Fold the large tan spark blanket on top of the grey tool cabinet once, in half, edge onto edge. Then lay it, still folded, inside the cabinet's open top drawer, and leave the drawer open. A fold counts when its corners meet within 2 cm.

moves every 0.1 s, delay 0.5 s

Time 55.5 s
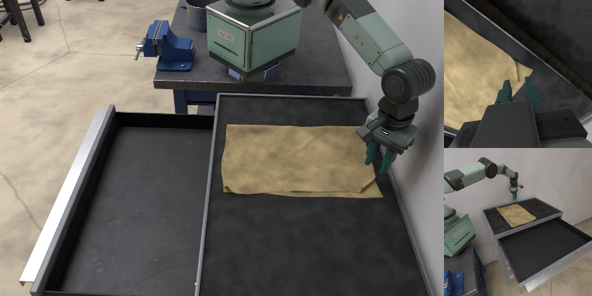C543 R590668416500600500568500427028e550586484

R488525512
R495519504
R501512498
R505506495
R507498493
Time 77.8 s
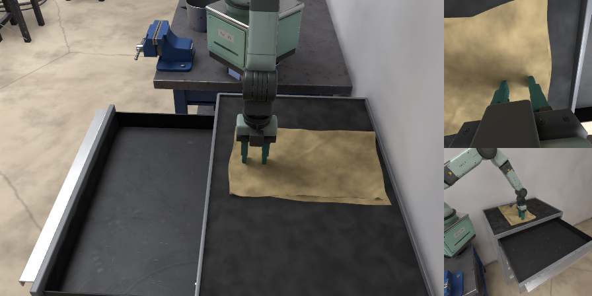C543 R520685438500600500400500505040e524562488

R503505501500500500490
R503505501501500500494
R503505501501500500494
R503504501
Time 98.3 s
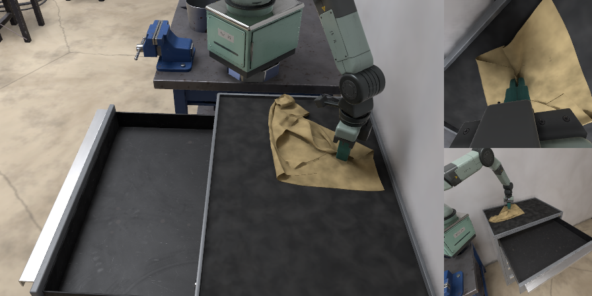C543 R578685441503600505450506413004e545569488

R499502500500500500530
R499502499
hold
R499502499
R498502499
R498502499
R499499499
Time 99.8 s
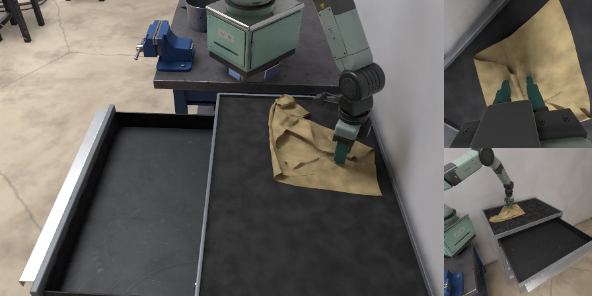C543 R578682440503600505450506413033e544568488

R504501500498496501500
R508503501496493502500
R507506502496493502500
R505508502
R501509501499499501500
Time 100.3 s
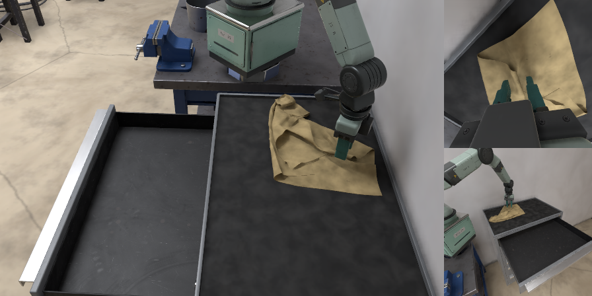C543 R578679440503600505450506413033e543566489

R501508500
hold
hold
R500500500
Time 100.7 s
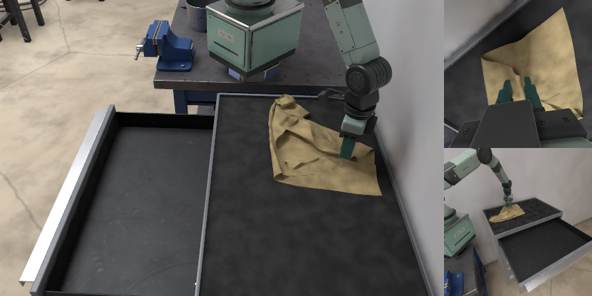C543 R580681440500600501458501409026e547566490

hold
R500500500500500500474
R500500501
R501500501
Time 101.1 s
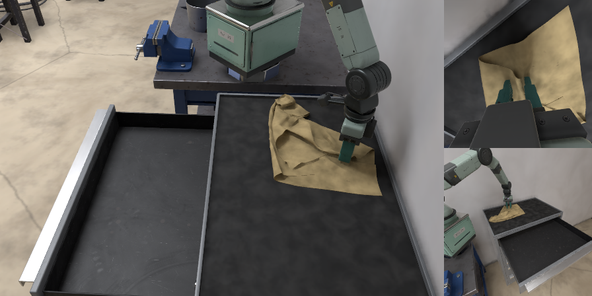C543 R580684440499600500458500409026e548568489

R501501501
R501501501
R501500502
R501499503
R502493504
R503485506
R504480507
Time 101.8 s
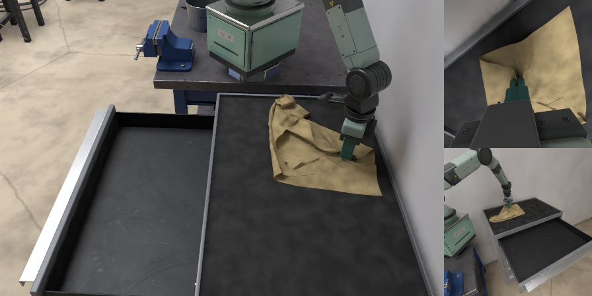C543 R581684441499600500458500409003e548568489

R503481507
R502488505
hold
hold
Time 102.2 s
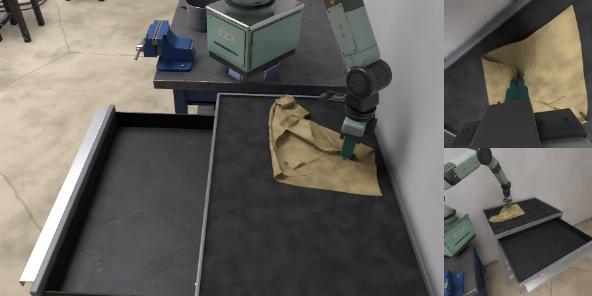C543 R581683442499600500458500409003e548566490

R500500500
R502498502500499500500
R508490512500493500500
R516482524500488500500
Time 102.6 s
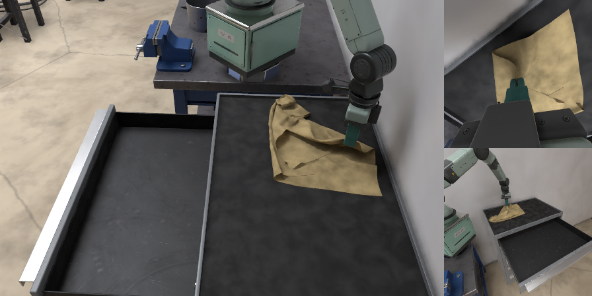C543 R582676444499600500458500409003e548560493

R521481531500485499500
R521486533500484499500
R518498533500485499500
R518508533500486498500
R515515531500487498500
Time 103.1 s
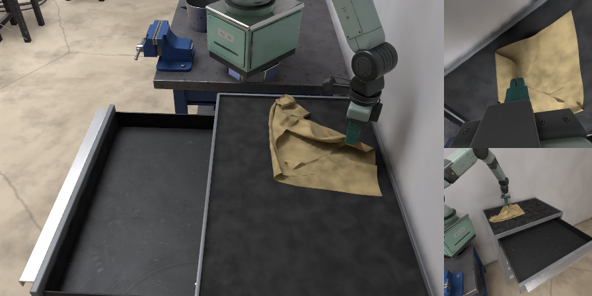C543 R583674446499600500461500408003e548559494

R515518527500488498500
R510519515500492499500
R505518502500496499500
R501517492
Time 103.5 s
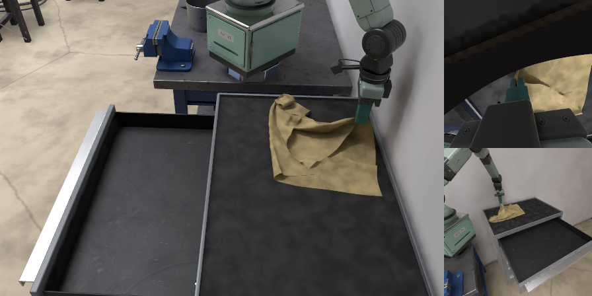C543 R592669459501600500482500402003e551551501

R499516489500499500500
R498516487500500501500
R499514488
R499508492
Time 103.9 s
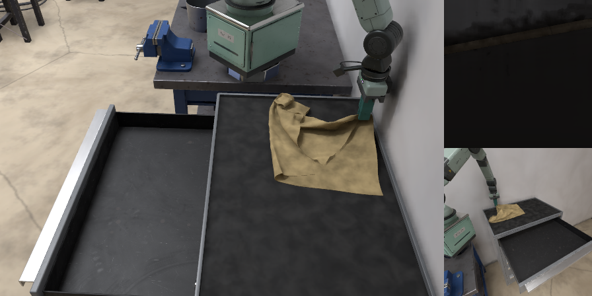C543 R597676470503600500497500400003e555553501

R499504497
R499503499
hold
R499503500500500500527
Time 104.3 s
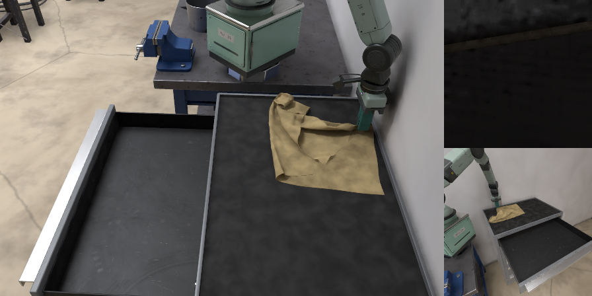C543 R597683466503600500499500400003e556559498

hold
R500502499
R500501499
R500502499
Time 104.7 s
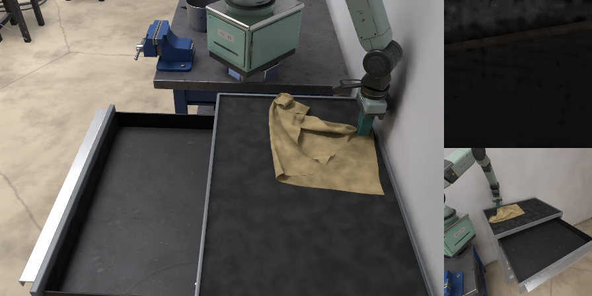C543 R597684464503600500499500400003e556561496

R500501499
R500500498
R500493498
R498484499
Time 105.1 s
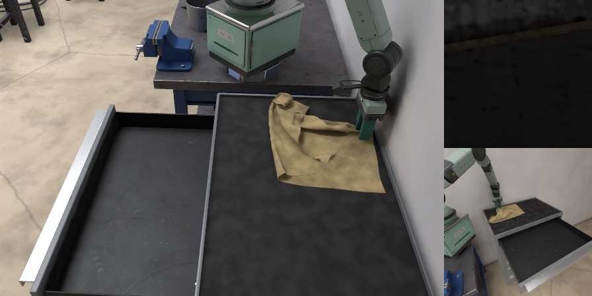C543 R597685464503600500499500400030e556561496

R490473496
R480469491500501501500e477479504
R469478481500502501500
R462494473500502501500
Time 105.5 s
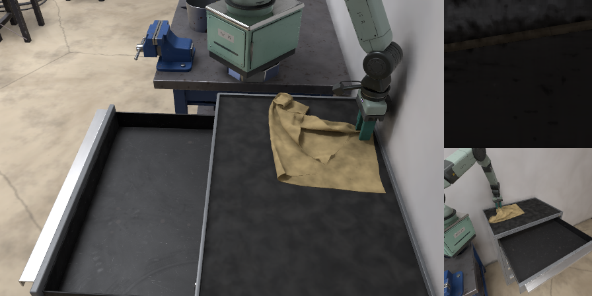C543 R597684463503600500499500400030e556562496

R458503467500503501500
R458504467500503501500
R458504468500503501500
R461503470500503501500
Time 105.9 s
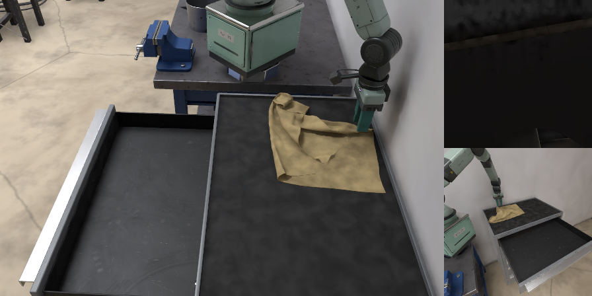C543 R593675461502600500498500400030e551555498

R474502480500502501500
hold
hold
hold
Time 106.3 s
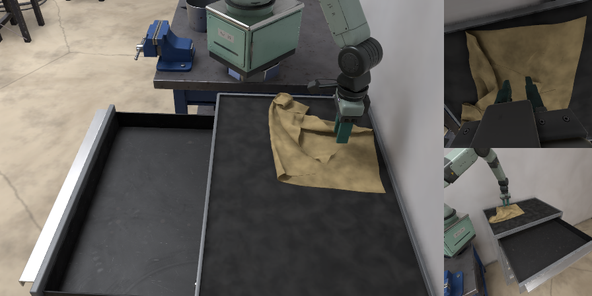C543 R577674449501600500495500400030e540557493

R501508500500492500496
R501516500500485500500
R501520500500483500500
R501518499500485500500
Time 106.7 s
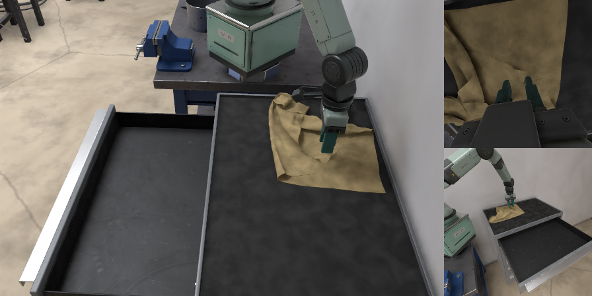C543 R566675440500600500492500400030e534560490

R500515500500490500500
R500510500
R500505500
hold
hold
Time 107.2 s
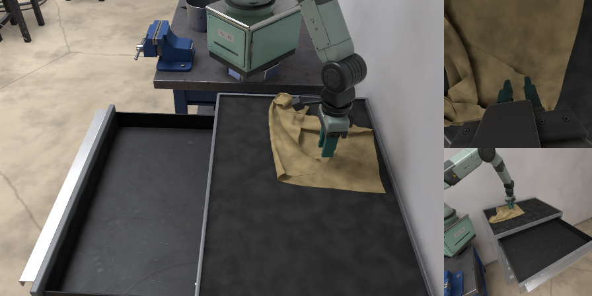C543 R566680440500600500508500400026e533563488

R501500499500500500490
R501500498500500500490
R502500498500500500490
R501500499500500500490
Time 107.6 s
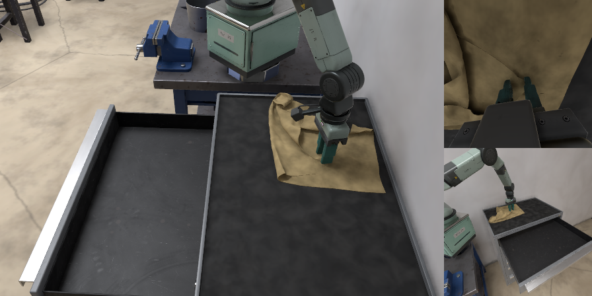C543 R566685440500600500517500401026e533567486

R501501499500500500492
R501499498
R504493496500500500495
R506486495
R507481494
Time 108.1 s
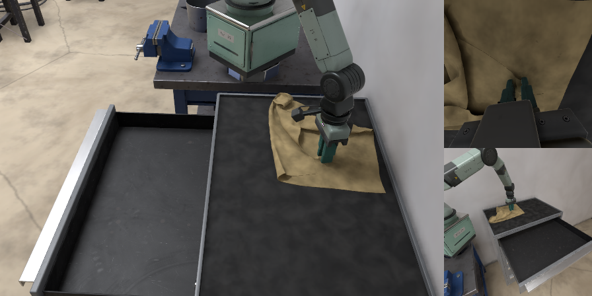C543 R567685440500600500516500401016e533567486

R506482493
R504488495
hold
hold
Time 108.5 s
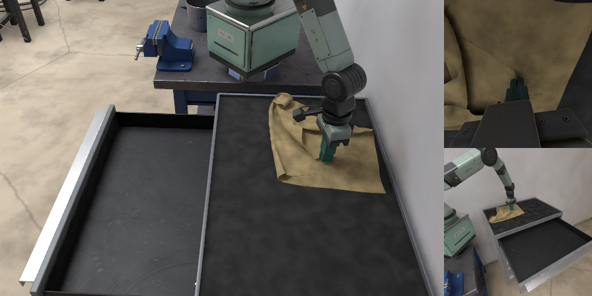C543 R568684439500600500516500401002e534567486

hold
hold
hold
R501500499500499500500
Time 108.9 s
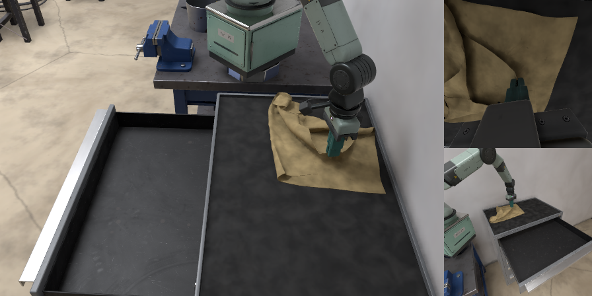C543 R570677437500600500516500401002e534565487

R506497494500494500500
R511494488500487500500
R515492484500483500500
R515493484500483500500
R515495485500483500500
R515497486499483500500
R516501486499484500500
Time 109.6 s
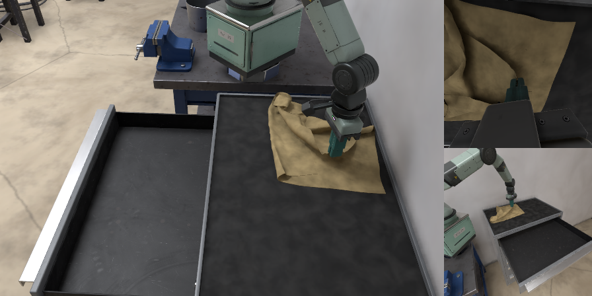C543 R572676435500600500522500402002e534566487

R517505486500485500500
R518509485500485500500
R518512486500486500500
R519514487499487500500
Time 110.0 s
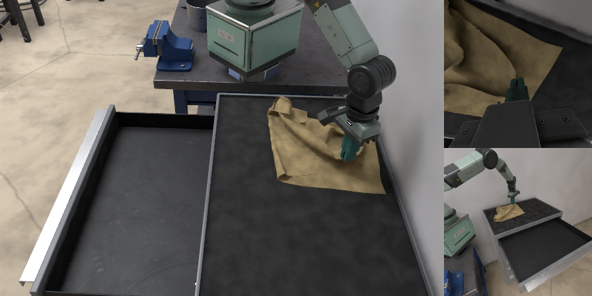C543 R578674429500600500545500411002e536571485

R518514488499488500500
R512510492500492500500
hold
hold
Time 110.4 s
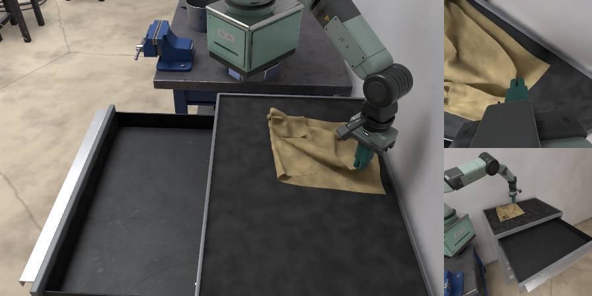C543 R584675424500600500562500421002e541580483

hold
hold
hold
R500503497500500498500
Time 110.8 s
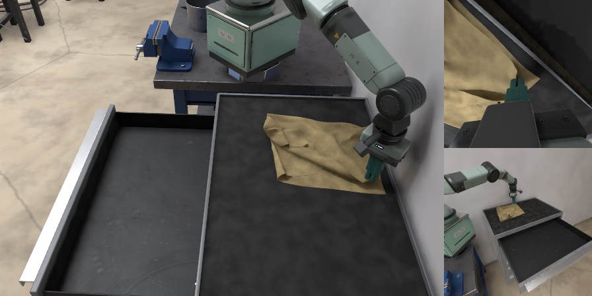C543 R591681419500600500573500432002e548592482

R501506494500500497500
R501509493500500497500
R502508494499500497500
R502508496
R502506498
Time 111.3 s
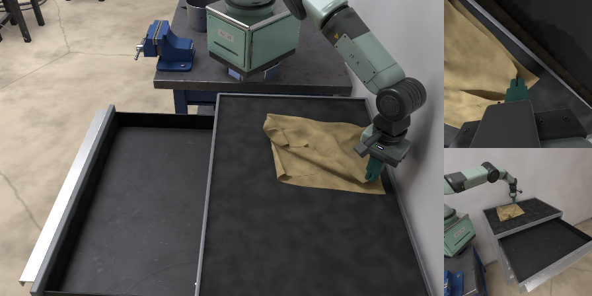C543 R591681419500600500573500432002e548592482

hold
R500502500
hold
hold
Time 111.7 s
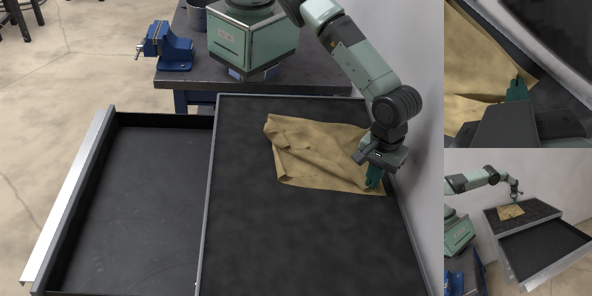C543 R591684416504600499573497432002e547596481

R501502500501499500522
hold
R501502499500500500500
R501502499
R501502499
R501501499
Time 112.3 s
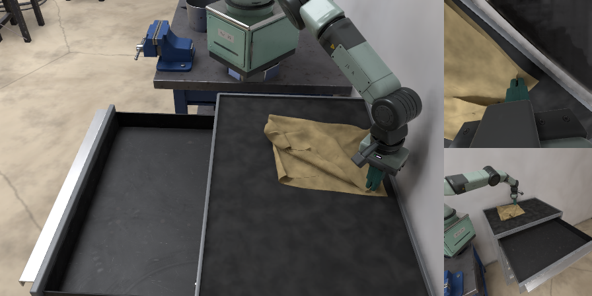C543 R592685416504600499573496432002e548598481

R501495499500501500500
R500487500500503500500
R496479500500509501500
R491474500501516503500
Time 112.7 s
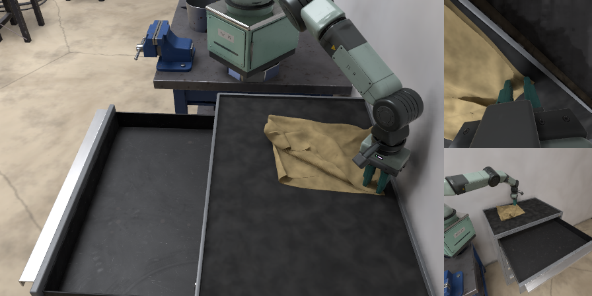C543 R592685416504600500573497432025e549599481

R489476502501519503500
R488481503501520503500
R489488503501520501500
R492493503500520501500
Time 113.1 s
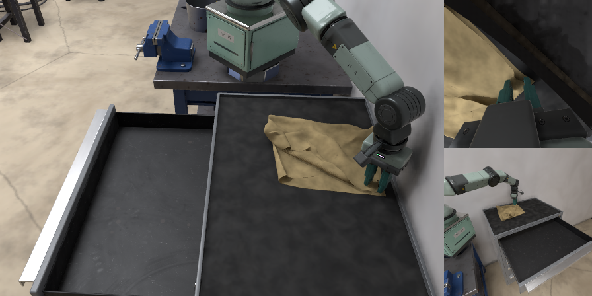C543 R593683415504600500572497431024e549598482

R493495503500520500500
R494496503500519500500
R491497503500520500500
R492498504500520500500
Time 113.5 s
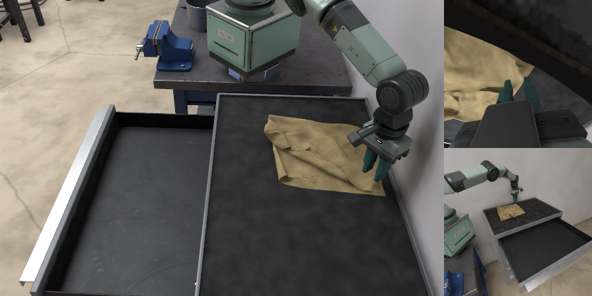C543 R589673416500600500553500415024e547589482

R492498504500520500500e493491501
R492498504500520500500
R492498504500520500500
R491498504500520500500
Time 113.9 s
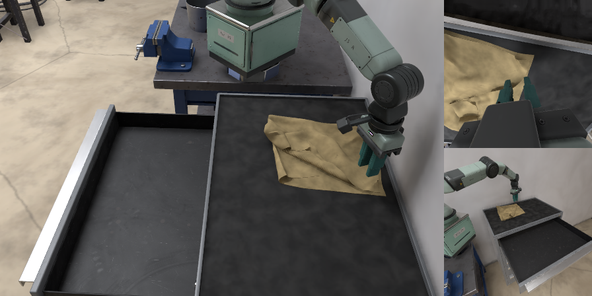C543 R585671417500600500527500404024e545584483

R492498504500520500500
R491499504500520500500
R492498505501520500500
R491498505501520500500
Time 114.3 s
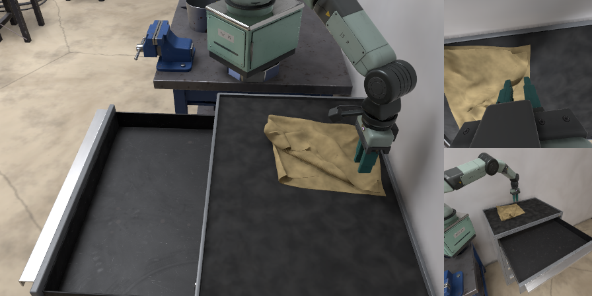C543 R582670418500600500498500400024e543580483

R492498504500519500500
R492498504500520500500
R492498504500520500500
R492498504500519500500
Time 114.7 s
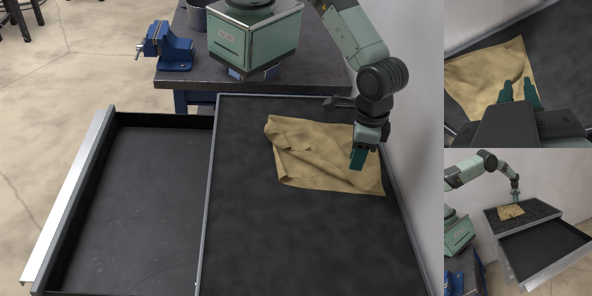C543 R578669420500600500470500405024e541575484

R492499504500519500500
R492499504500520500500
R492499504500520500500
R491499504500520500500
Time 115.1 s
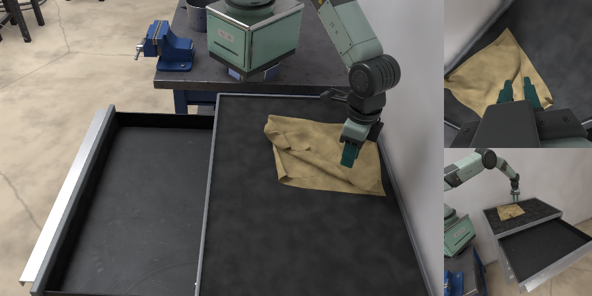C543 R575669422500600500444500417024e541572486

R491500504500520500500
R492500503500520500500
R492501504500520500500
R491501504500520500500
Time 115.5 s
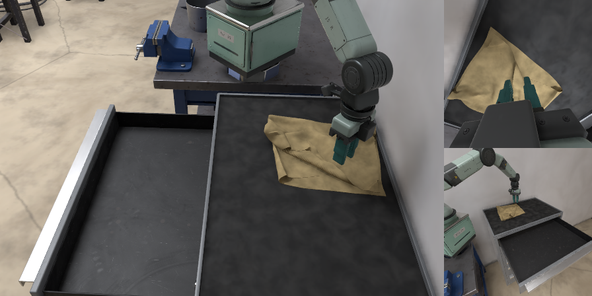C543 R571668423500600500425500434024e540568487

R491502504501520500500
R491503504500520500500
R491504505500519500500
R492503505500519500500
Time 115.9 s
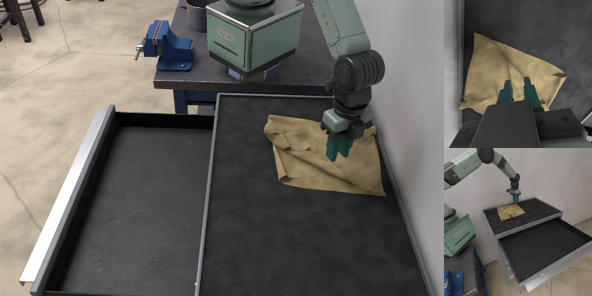C543 R568668425500600500410500457024e541565488

R491504504500520500500
R491505504500520500500
R491506504500520500500
R492505504500520500500
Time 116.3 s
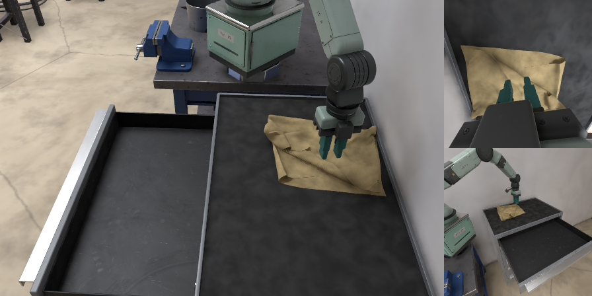C543 R564669426500600500401500489024e541563490

R491505504500520500500
R491505504500519500500
R491505504500520500500
R492505504500519500500e499500500
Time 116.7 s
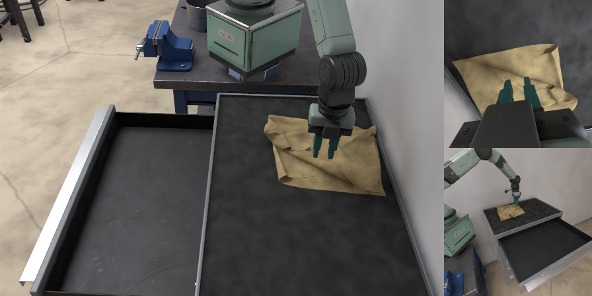C543 R560671428500600500402500517024e542562490

R495504503500512500500
hold
R500500500
hold
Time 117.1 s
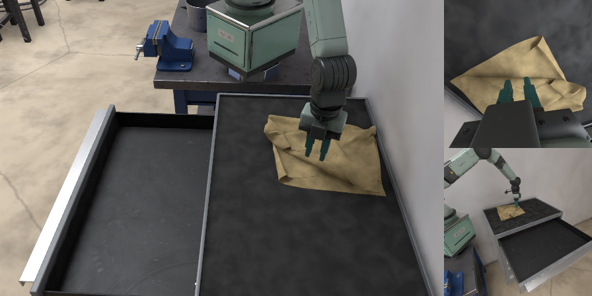C543 R556673430500600500410500544024e542561491

R500501499
R500510497
R500520494
R500523493
